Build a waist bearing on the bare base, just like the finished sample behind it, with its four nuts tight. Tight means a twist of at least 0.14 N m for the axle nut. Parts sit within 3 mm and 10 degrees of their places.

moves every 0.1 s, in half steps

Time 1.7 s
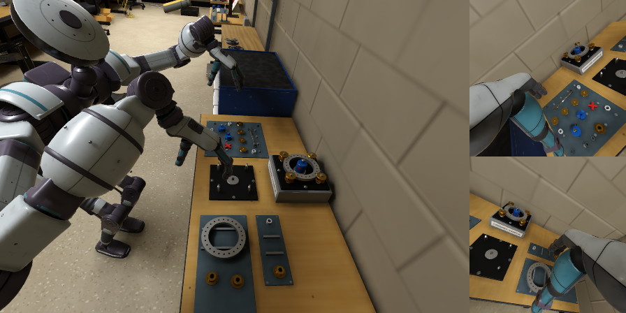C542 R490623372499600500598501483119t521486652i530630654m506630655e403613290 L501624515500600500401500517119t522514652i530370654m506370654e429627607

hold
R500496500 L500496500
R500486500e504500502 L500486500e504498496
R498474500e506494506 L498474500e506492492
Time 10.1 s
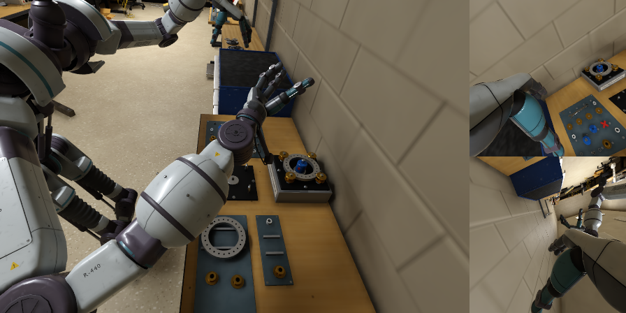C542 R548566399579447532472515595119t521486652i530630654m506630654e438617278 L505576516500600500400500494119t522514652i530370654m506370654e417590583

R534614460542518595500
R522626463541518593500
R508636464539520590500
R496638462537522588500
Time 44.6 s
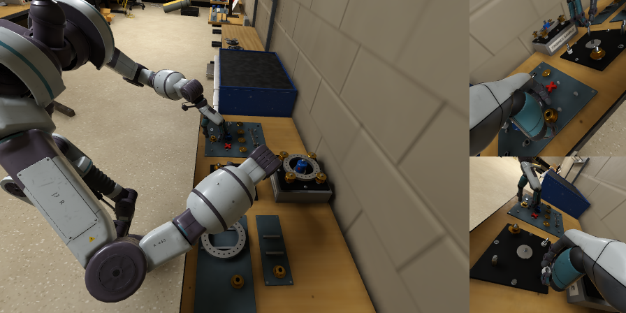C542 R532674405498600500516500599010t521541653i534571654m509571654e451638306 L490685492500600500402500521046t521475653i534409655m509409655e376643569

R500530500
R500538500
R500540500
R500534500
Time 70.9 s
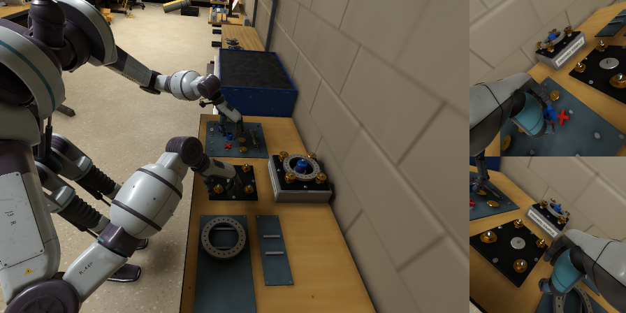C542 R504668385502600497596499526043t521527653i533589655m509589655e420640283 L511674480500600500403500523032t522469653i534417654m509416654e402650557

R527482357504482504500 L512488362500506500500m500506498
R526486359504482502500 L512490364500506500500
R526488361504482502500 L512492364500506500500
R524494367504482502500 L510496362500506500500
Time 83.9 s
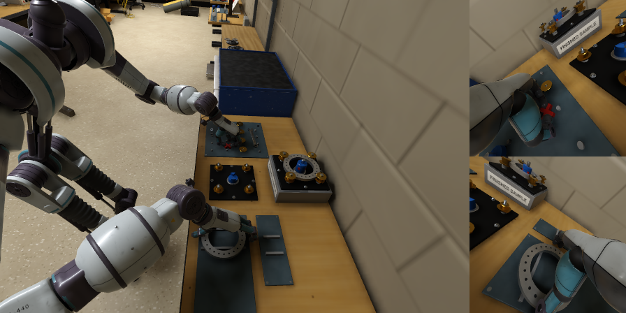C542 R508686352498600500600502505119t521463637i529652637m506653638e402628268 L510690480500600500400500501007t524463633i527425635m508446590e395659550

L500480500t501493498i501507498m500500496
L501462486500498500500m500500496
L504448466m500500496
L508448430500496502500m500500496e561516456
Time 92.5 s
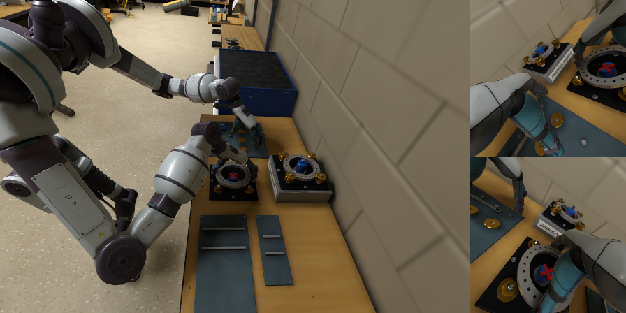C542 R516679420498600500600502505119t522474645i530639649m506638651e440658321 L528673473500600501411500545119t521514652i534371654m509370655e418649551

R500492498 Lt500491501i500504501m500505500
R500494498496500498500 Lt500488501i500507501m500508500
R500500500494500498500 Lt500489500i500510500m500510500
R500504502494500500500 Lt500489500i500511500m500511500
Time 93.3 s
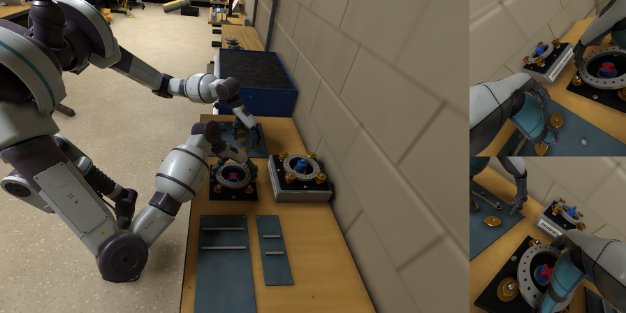C542 R516680420499600497600502506119t522475645i530640648m506638651e441658322 L528673473500600501411500545073t522487653i534394655m509393655e418649551

R500502500502500500500 Lt500496500i500511500m500512500
R500504500504500500500 Lt500498500i500505500m500505500
R500506498504500500500 Lt500498500i500505500m500505500
R500508496506500500500 Lm500503500
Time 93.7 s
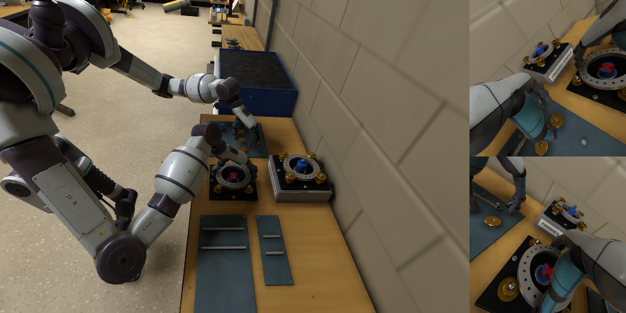C542 R516681420498600499600502506119t522475645i530640648m506638651e440659321 L528673473500600501411500545060t522482653i534402655m509401655e418649551

R500508496508500500500t497510503m501489502 Lt499500500i500501500m500501500
R500508498508500500500 Lt500494499i500504499m500504499
R500506498 Lt500501500i500501500m500501500
Lt501494500i500504500m500504500
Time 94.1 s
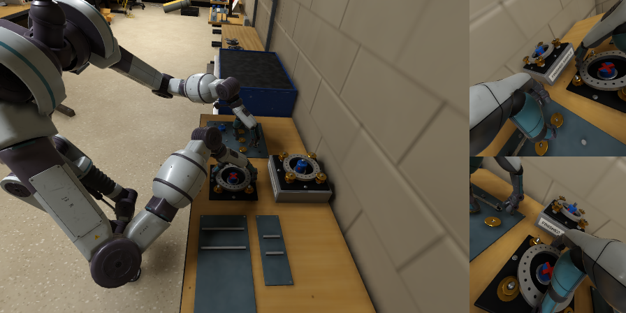C542 R516683420498600503600502506119t521474645i530639648m506638651e437660320 L528673473500600501411500545054t521480653i534405654m509404654e418649551

Lt500501500i500499500m500499500
Li500499500
Lt500502500
R498500500t499508503i500490504m501492502
Rt499502501i500497501m500497501 L500508500
Rt500500499i500501500m500501500 L500516500
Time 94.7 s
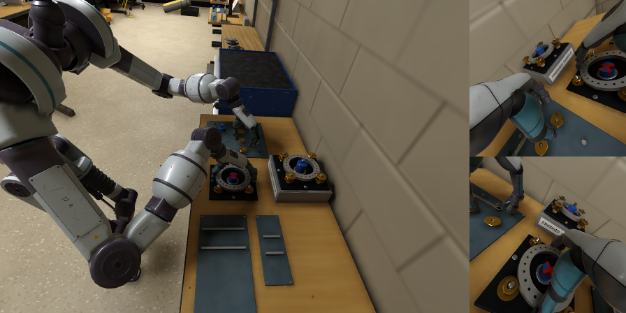C542 R516683420498600503600502506119t521474645i530640648m506639651e437660319 L529673473500600501411500545055t521480653i534404655m509404654e418649551

Rt500500499i499501499m500501499 L498520500
Rt500499499 L500516500
Ri500500499m500501499 L500510500
Rt499497498i500503498m500503498
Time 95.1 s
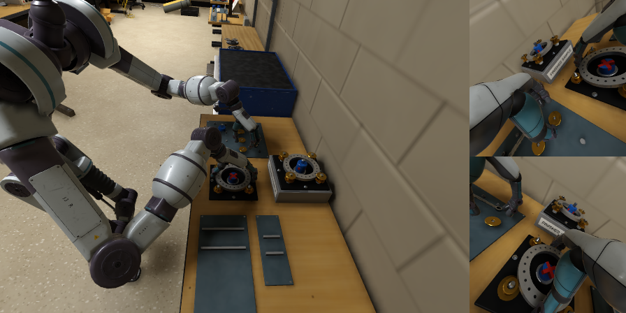C542 R516683420498600503600502506119t521472643i530641647m506640650e437660319 L528677473500600501411500545055t521480653i534404655m509404654e417650550

Rt497493496i500508494m500509493
R500498500t499491494i500509493m500510492
R500486500t501495497i500506495
R500470494t502500500i500502498m500503497
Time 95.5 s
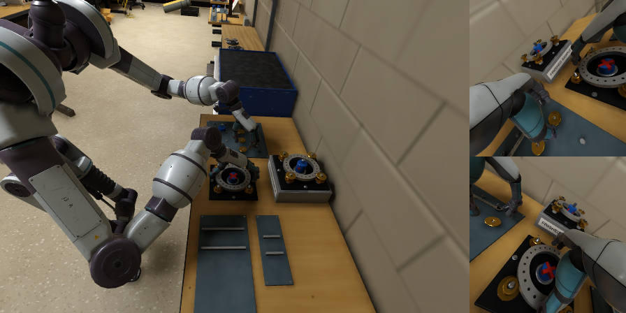C542 R516682420498600503600502506119t520463638i530650640m506650642e437660319 L528677473500600501411500545055t521480653i534404655m509404654e417650550

R500454466500494500500e506474462
R498446430500488500500e494458426
R496450392500484500500e472444392
R494462369500482500500e451436375
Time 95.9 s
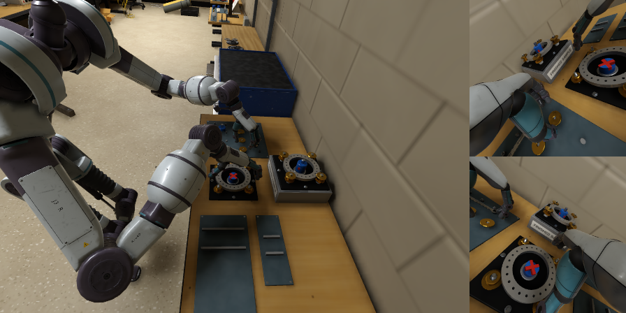C542 R516672408499600503599501512119t521465640i530650640m506651641e436652307 L528677473500600501411500545055t521480653i534404655m509404654e417650550

R494470357498480500500
R495476355498480500500
R495480355500478500500
R493484355500478502500
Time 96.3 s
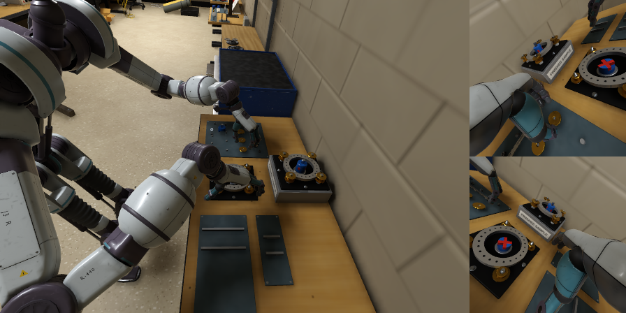C542 R515667379499600502596501527119t521465640i530650640m506651641e422636281 L528677473500600501411500545055t521480653i534404655m509404654e417650550

R493486355500480502500
R494490357498480500500e423380407
R496496366498482500500
R497500382500484500500
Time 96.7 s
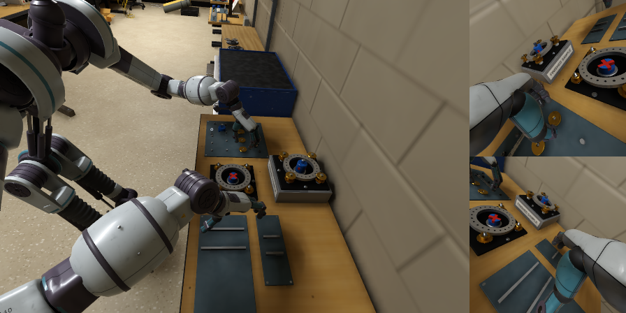C542 R514664350499600500591501541119t521465640i530650640m506651641e406613261 L528676473500600501411500545055t521480653i534404655m509404654e417649550

R497510414500488502500
R499512444500492502500
R500510474
hold
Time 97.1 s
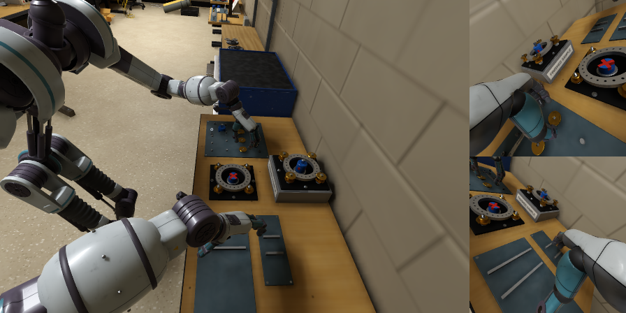C542 R513666337498600500588502547119t521465640i530650640m506651641e400602256 L528677473500600501411500545055t521480653i534404655m509404654e417650550

hold
hold
Rt500501501i499499501m500498500
Rt500505504i497495505m500482503
Rt501511508i495488509m500434494
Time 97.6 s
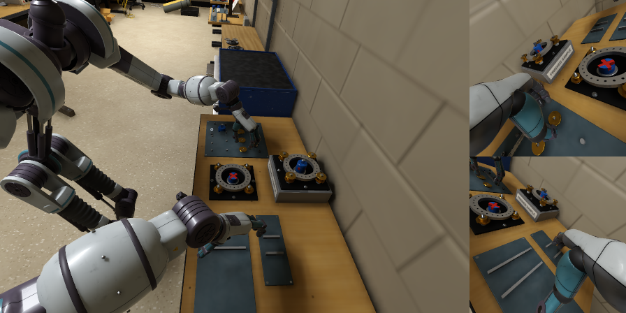C542 R513666337498600500588502547119t521466641i529649641m506646642e400602256 L528677473500600501411500545055t521480653i534404655m509404654e417649550

Rt500517510i493482511m502416471
Rt501517508i495484508m503429454
hold
Rt500505502
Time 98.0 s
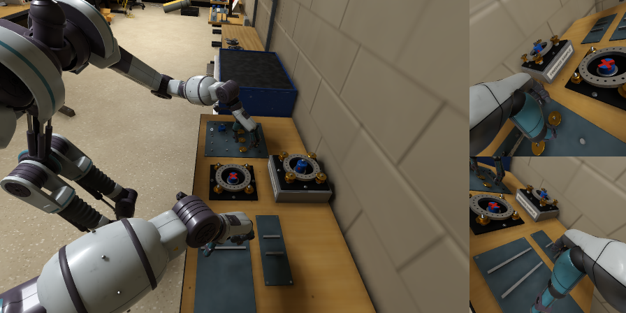C542 R513666337498600500589502547089t522485651i522631652m508558603e400603256 L528677473500600501411500545055t521480653i534404655m509404654e417649550

Rm500497492
Rm500498494
hold
hold
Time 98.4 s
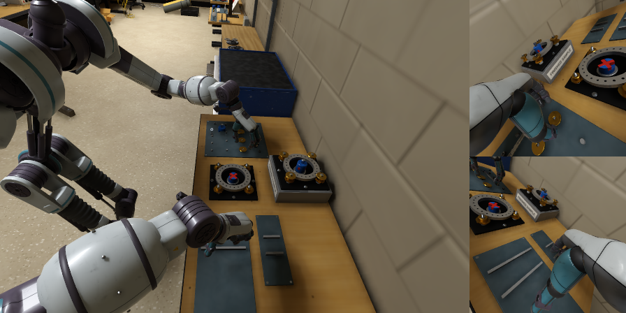C542 R513666337498600500588502547086t521486652i522630653m508554594e400603256 L528677473500600501411500545055t521480653i534404655m509404654e417650550

Rm500500499
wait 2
Rt500503501i499490502 L500510500
Rt500506501i499487502 L500520500498500502500
Rt500509501i499485501 L500530500
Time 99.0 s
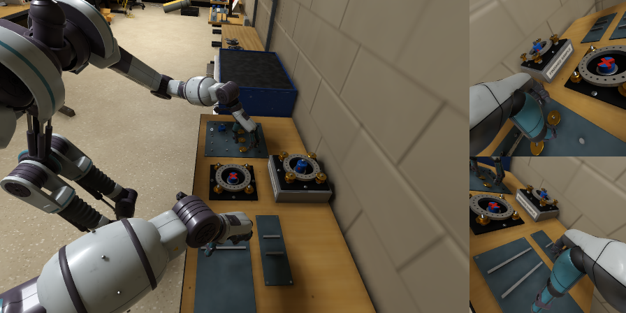C542 R513666337498600500588502547079t521488653i521621654m508554593e400603256 L528679473500600500411499545055t521480653i534404655m509404654e416650550

Rt500510501i500488501 L500532500
Rt500510500i500489500 L500530500
Rt500511500i500489498 L500522500
Rt500511500i501489492 L500514500
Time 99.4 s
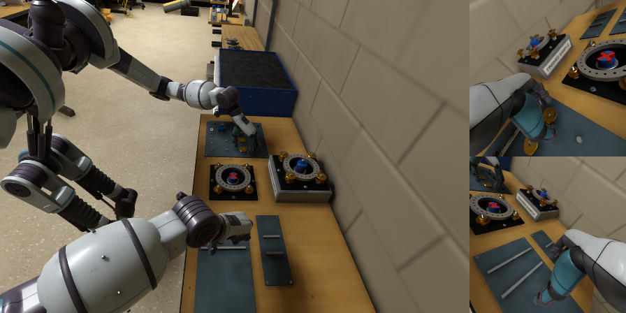C542 R513666337498600500588502547058t521502653i521606654m508554593e400603256 L528684473499600500411499545055t521480653i534404655m509404654e415652549

Rt500510500i502490487 L500510500
Rt500510495i503491483 L500504500
Rt501511488i502491488
Rt502510485i502491494
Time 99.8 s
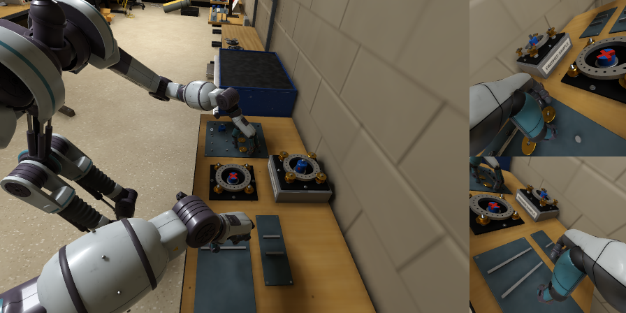C542 R513666337498600500588502547038t522515649i524592637m508554593e400603256 L528686473499600500411499545055t521480653i534404655m509404654e414652549

Rt502508486i501490499
Rt502508490i501494500
Rt501509495i501495500
Rt500510498i500496500
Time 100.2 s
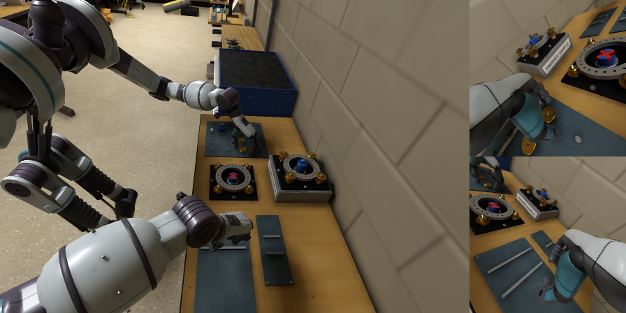C542 R513666337498600500588502547022t524526634i526583636m508554593e400603256 L528686473499600500411499545055t521480653i534404655m509404654e414652549

Rt500508499
Rt500503500i500498500
Rt500502500
Rt500502500
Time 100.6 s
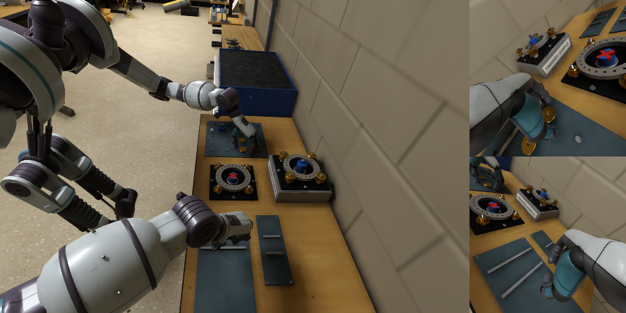C542 R513666337498600500588502547013t524534634i526580636m508554593e400603256 L528686473499600500411499545055t521480653i534404655m509404654e414652549

Rt500504500 Lt500498500i500501500m500501500
Rt500500499i500498499 Lt500495500i500505500m500504500
Rt500503498i501495498m500500497
Rt500501500i500499500m500500501 Lt500496500i500505500m500504500
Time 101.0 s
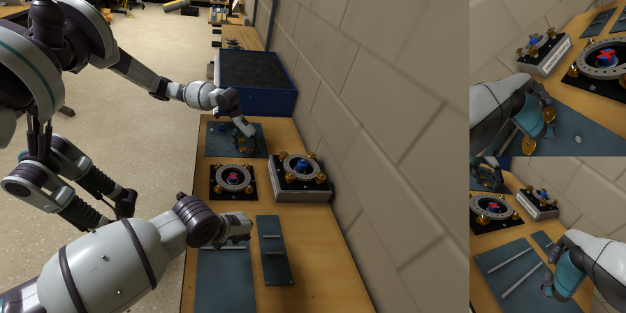C542 R513666337498600500588502547009t524536632i526577634m508554591e400603256 L528686473499600500411499545047t522476653i534409655m509407654e414652549

Rt500503499i500498499m500500499 Lt500496500i500505500m500504500
Rt500500501i500503501m500500502 Li500505500m500504500
Lt500497500i500505500m500504500
Rm500500501 Lt500497500i500505500m500504500
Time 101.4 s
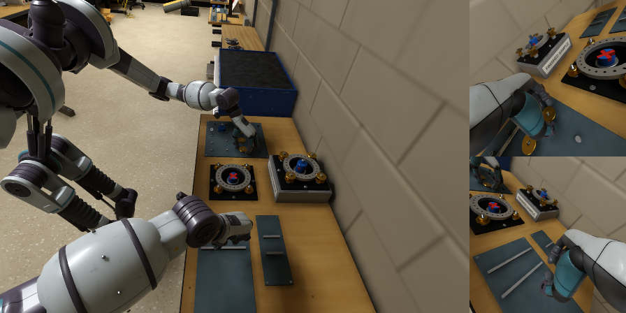C542 R513666337498600500588502547009t524537633i526579635m508554593e400603256 L528686473499600500411499545039t522472653i534414655m509412654e414652549

Lt500496500i500505500m500504500
Li500505500m500504500
Lt500501500i500500499m500504500
Li500499500m500504501
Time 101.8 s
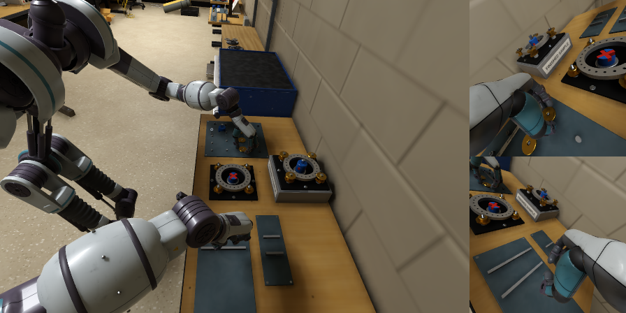C542 R513666337498600500588502547010t524537633i526579635m508554593e400603256 L528686473499600500411499545035t522472653i534417654m509416654e414652549

Lm500504500
Lt500496500i500501500m501500500
Lt500493499i499504499m500501499
hold
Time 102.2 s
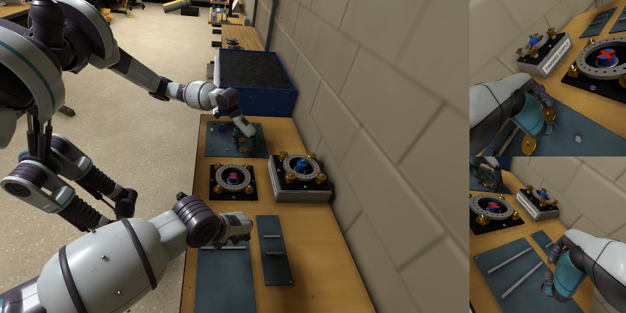C542 R513666337498600500588502547010t524537633i526579635m508554593e400603256 L528686473499600500411499545033t522470653i533417654m509417655e414652549

Lm500502499
L500488500t500494499m500503499
L500472496t500493498i500504499
L501454476500502500500t500493499
L503446446t501492499i500505499m500504499
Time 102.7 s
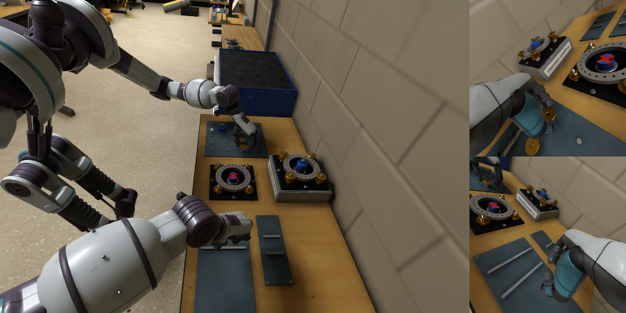C542 R513666337498600500588502547010t524537633i526579635m508554593e400603256 L528681471499600500411499546032t521470653i534417654m509417654e416651549

L507448408500504500500
L509458382
L509470374500504500500
L509478384500504500500
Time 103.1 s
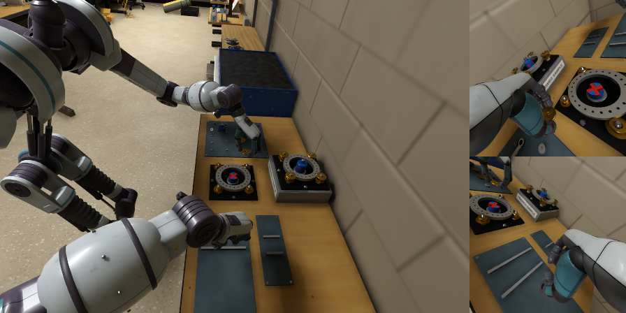C542 R513666337498600500589502547010t524537633i526579635m508554593e400603256 L530672449499600500412500548032t522470653i534417654m509417654e429654536

L507494418t501490498i499505499m500505498
L503510452t500492498i499504499m500504498
L501520480i499505499
L500520494m500503499
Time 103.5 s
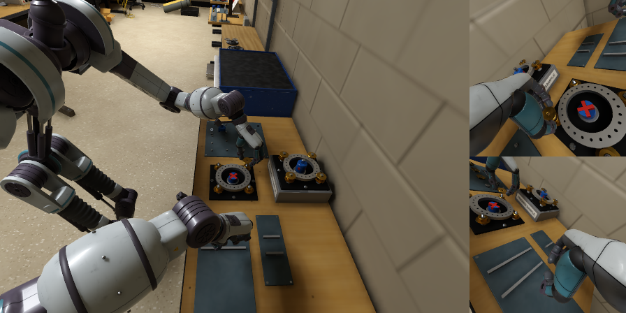C542 R513666337498600500588502547010t524537633i526579635m508554593e400603256 L531673437499600500413499549032t522470653i534417654m509418654e434656527

L500512500
hold
hold
hold
L500502500
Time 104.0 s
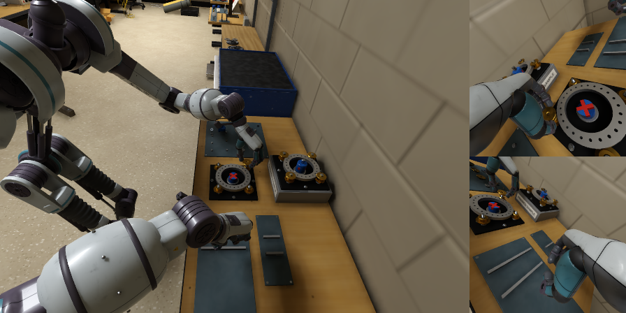C542 R513666337498600500588502547010t524537633i526579635m508554593e400603256 L531674437499600500413500549032t521470653i534417654m509417654e433656527

L500502500498502500500
L500506500
L500508500
L500510500
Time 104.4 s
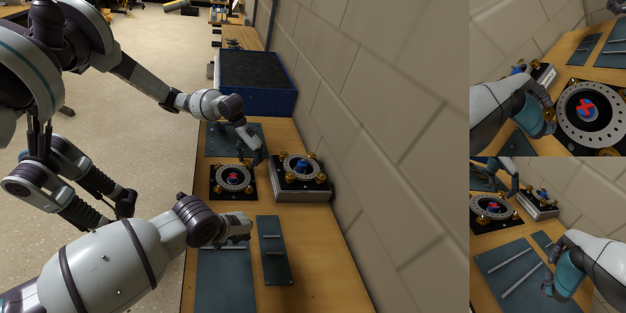C542 R513666337498600500588502547010t524537633i526579635m508554593e400603256 L531675437499600499413500549032t521470653i534417654m509417654e433657527

L500510500
L500512500
L500512500
L500510500
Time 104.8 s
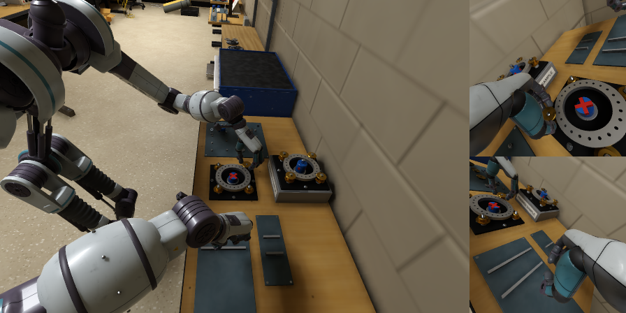C542 R513666337498600500588502547010t524537633i526579635m508554593e400603256 L531678437499600499413500549032t521470653i534417654m509417654e432657527

L500506500t502492499
L500504500
hold
hold
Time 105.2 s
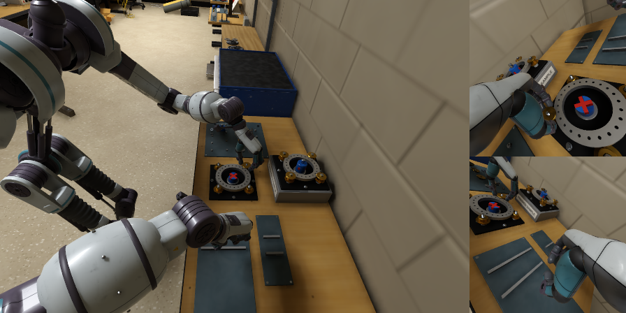C542 R513666337498600500588502547010t524537633i526579635m508554593e400603256 L531679437499600499413500549032t522470653i534417654m509417654e431658527

Lt500494499i500503499m500502499
Lt500498500i500501500m500501500
Lt500501500i500499500m500499500
hold
Lt500501500i500499500m500499500
Lt500501500i500499500m500499500
Lt500503500i500497500m500496500
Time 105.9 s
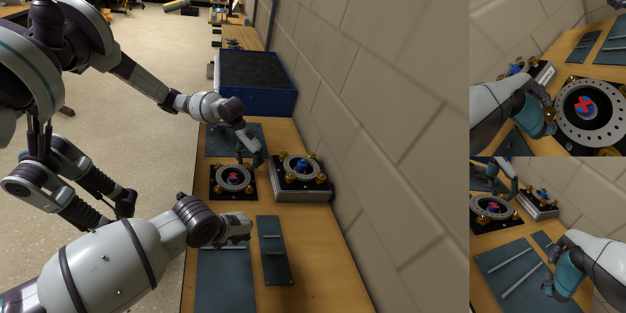C542 R513666337498600500588502547010t524537633i526579635m508554593e400603256 L531679437499600499413500549036t522472653i534416655m509416654e431658527

Lt500507500i500492500m500492500
Lt500509500i500489500m500489500
Lt500506500
hold
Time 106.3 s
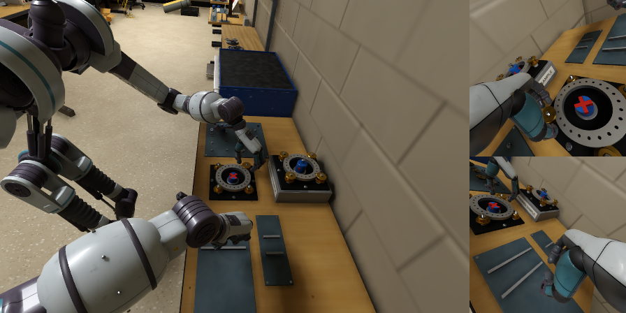C542 R513666337498600500588502547010t524537633i526579635m508554593e400603256 L531679437499600499413500549054t522480653i534405655m509406654e431658527

hold
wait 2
L500498500
L500486500
L500474504
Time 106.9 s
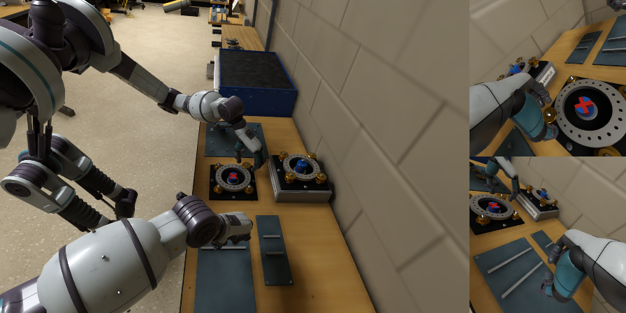C542 R513666337498600500588502547010t524537633i526579635m508554593e400603256 L531677437499600499413500549056t522481653i534404655m509404654e432658527

L498462530500504500500
L496458560502510500500
L494468598502518500500
L491484620500522500500
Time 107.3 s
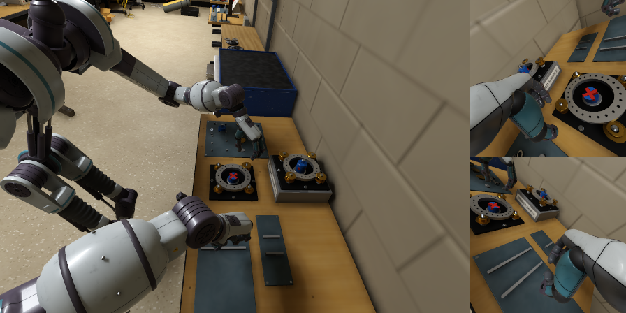C542 R513666337498600500588502547010t524537633i526579635m508554593e400602256 L530670451500600500418500557056t522481653i534404655m509404654e431652536

L490498634500524500500
L492502634500524500500
L492508632500524502500
L493512624500524502500
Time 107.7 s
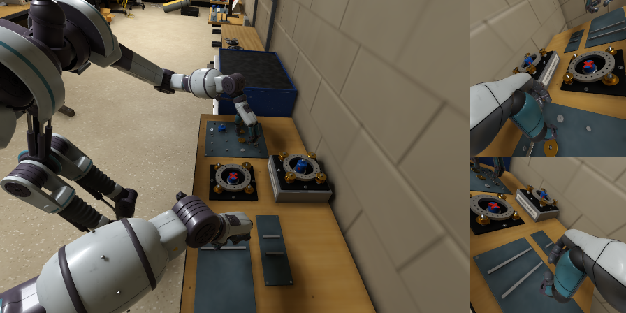C542 R513666337498600500588502547010t524537633i526579635m508554593e400602256 L528671478500600500429500570056t522481653i534404655m509404654e420644554

L494520602500520502500
L495524576500514500500
L498528542
L499524516
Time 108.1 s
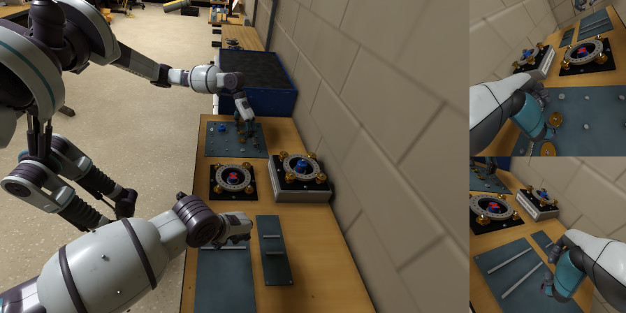C542 R513666337498600500588502547010t524537633i526579635m508554593e400602256 L527676492500600500435500576056t522481653i534404655m509404654e413639562

L500514500
hold
hold
hold
L500510500
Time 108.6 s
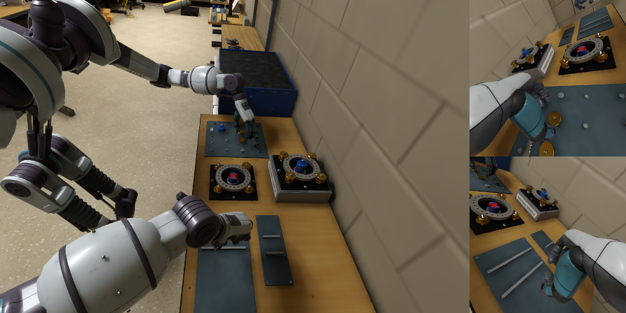C542 R513666337498600500588502547010t524537633i526579635m508554593e400603256 L527677492500600500435500576056t522481653i534404655m509404654e413640561

L500520500
L500530498502500502500
L500532498
L500530500
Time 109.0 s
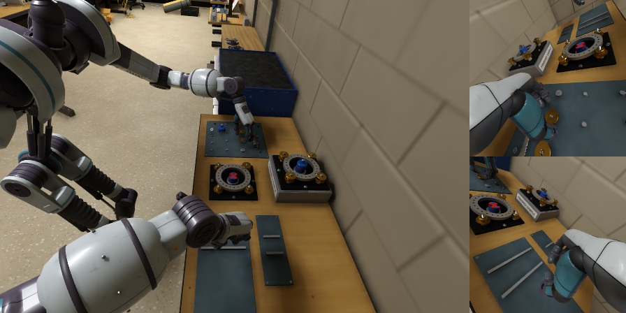C542 R513666337498600500589502547010t524537633i526579635m508554593e400603256 L527682491499600501435499576056t522481653i534404655m509404654e413641560

L500524502
L500516500
L500510500
hold
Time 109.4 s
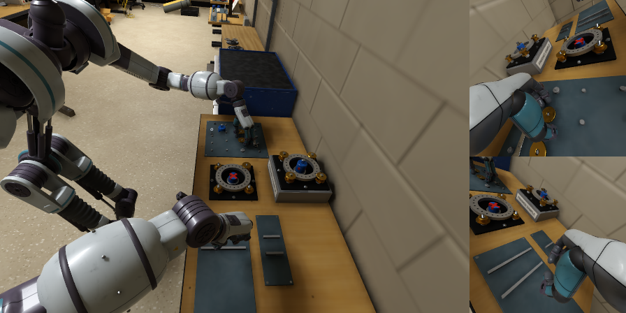C542 R513666337498600500588502547010t524537633i526579635m508554593e400603256 L527686491499600501435499576056t522481653i534404655m509404654e412643560

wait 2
Lt500495500i500504500m500503500
Lt500493500i500505500m500505500
Li500505500
Lt499495500i500505500m500505500
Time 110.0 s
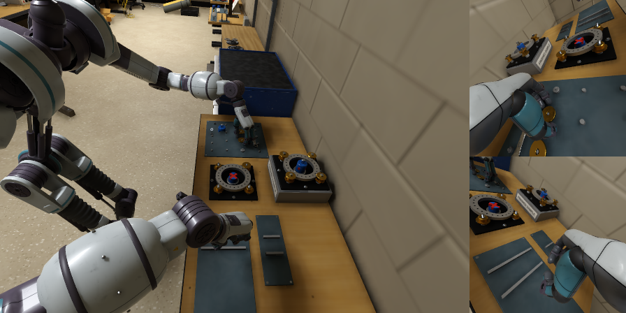C542 R513666337498600500588502547010t524537633i526579635m508554593e400603256 L527686492499600501435499576046t522475653i534409655m509408654e412642560

Lt499496500i500505500m500505500
Lt500496500i500505500
Lt500496500i500505500m500505500
Lt500495500i500505500m500504500
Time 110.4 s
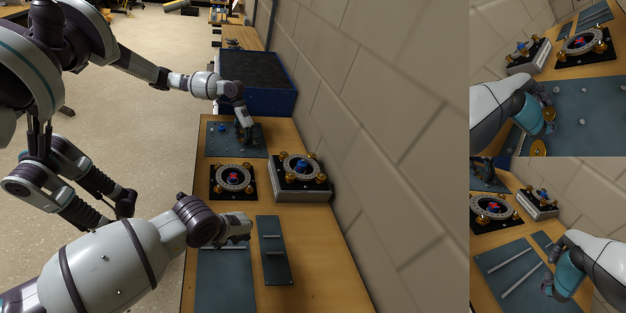C542 R513666337498600500588502547010t524537633i526579635m508554593e400603256 L527686492499600501435499576036t521471653i534414655m509414654e412642560

Lt500495500i500505500m500505500
Lt500499500i500501500m499500500
Lt500495498i499502499m500502499
Lt501490497i499504498m500503498
Lt501487497i499506498m500505498
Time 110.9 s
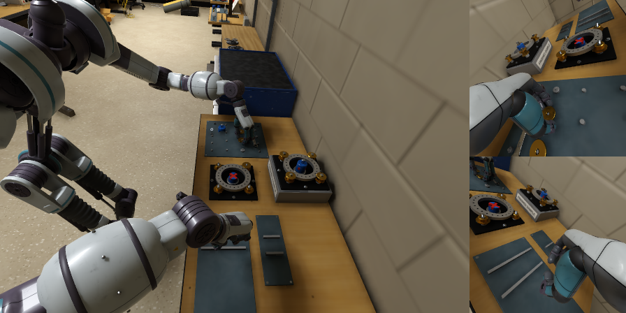C542 R513666337498600500588502547010t524537633i526579635m508554593e400603256 L527686492499600501435499576033t521469653i534416654m509416654e412642560

hold
L500492500t501489498
L500478500
L497462486
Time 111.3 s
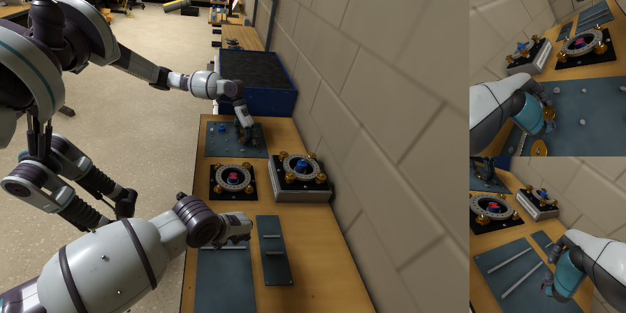C542 R513666337498600500588502547010t524537633i526579635m508554593e400603256 L527684492499600501435499576032t521468653i534416654m509416654e412642560

L488448461500502500500
L478448429
L470458398500504500500
L463472376
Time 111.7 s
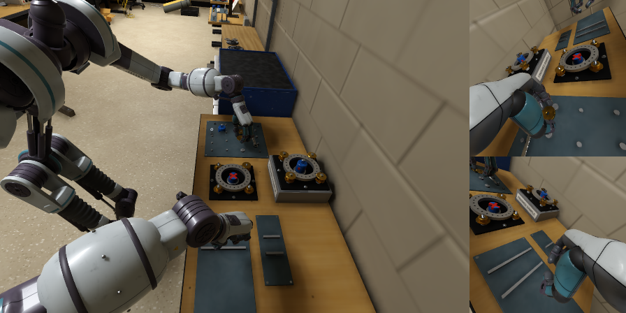C542 R513666337498600500588502547010t524537633i526579635m508554593e400603256 L524674479500600501436499577032t521468653i534416654m509416654e416642558

L460478367500504500500
L462480369500504500500
L462484369498504502500
L462488369498504502500
